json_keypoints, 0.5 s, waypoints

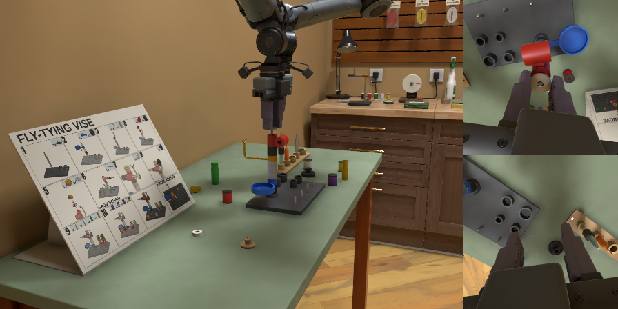R 330 -357 207, 11 8 -99, 59 -81 0, 48. L 300 -192 211, 0 0 -100, 51 86 0, 25. Base. Camera 58 954 424, 29 -93 -24, -96 -29 -3
{"right": {"points": [316.9, -366.8, 326.3, 309.9, -329.9, 207.5, 349.9, -384.3, 207.4]}, "left": {"points": [299.6, -191.9, 331.2, 311.2, -172.7, 211.2, 288.5, -211.0, 211.2]}, "base": [0.0, 0.0, 0.000]}

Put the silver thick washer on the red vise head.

{"right": {"points": [316.9, -366.4, 326.4, 309.8, -329.5, 207.5, 349.9, -383.9, 207.4]}, "left": {"points": [299.8, -191.3, 320.9, 305.1, -182.7, 200.9, 295.0, -200.0, 200.9]}}
